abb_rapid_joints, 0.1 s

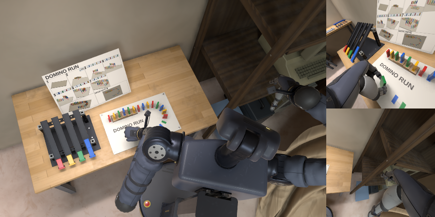R joints 4 136 43 133 119 -66 66, 350 -175 586, 0 0 -100, 100 0 0, 96, tips 15 -12 123, 21 106 124, 4 106 125, -13 107 122, -28 104 102. L joints -41 14 2 133 -23 -85 114, 243 360 90, 32 -6 -95, 14 -98 11, 11, tips 15 -27 124, 16 -62 126, 7 -45 63, -10 -42 56, -22 -42 51. Torso joints 814. Base. Camera -185 245 1470, 39 -1 -92, 19 -98 9
T_ROB_R: MoveAbsJ [4.2,136.1,42.7,132.8,119.0,-65.5,65.7], vmax, fine, tool0;
T_ROB_R: g_MoveTo 96.0;
T_ROB_R: Set_thumb [15.0,-12.1,123.1];
T_ROB_R: Set_index [21.1,105.7,124.2];
T_ROB_R: Set_middle [3.9,106.3,125.3];
T_ROB_R: Set_ring [-12.5,106.7,121.6];
T_ROB_R: Set_little [-28.2,104.4,102.2];
T_ROB_L: MoveAbsJ [-41.5,13.5,2.2,133.0,-22.8,-85.1,113.7], vmax, fine, tool0;
T_ROB_L: g_MoveTo 10.8;
T_ROB_L: Set_thumb [15.2,-27.5,124.0];
T_ROB_L: Set_index [15.5,-61.9,125.9];
T_ROB_L: Set_middle [6.7,-44.7,62.9];
T_ROB_L: Set_ring [-10.5,-42.3,56.0];
T_ROB_L: Set_little [-22.0,-41.6,50.7];
Set_torso [814.1];
Set_base [0.0,0.0,0.0];

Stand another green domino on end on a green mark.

T_ROB_R: MoveAbsJ [4.1,136.2,42.7,132.8,119.0,-65.5,65.7], vmax, fine, tool0;
T_ROB_R: Set_thumb [14.9,-12.0,123.1];
T_ROB_L: MoveAbsJ [-37.6,12.9,-9.9,130.2,-33.8,-82.8,120.5], vmax, fine, tool0;
T_ROB_L: g_MoveTo 0.0;
T_ROB_L: Set_thumb [16.1,-38.1,121.5];
T_ROB_L: Set_index [17.6,-49.1,121.5];
T_ROB_L: Set_middle [6.7,-44.2,63.1];
T_ROB_L: Set_ring [-10.7,-42.6,55.9];
T_ROB_L: Set_little [-21.5,-41.6,50.6];
Set_base [0.0,0.1,0.0];
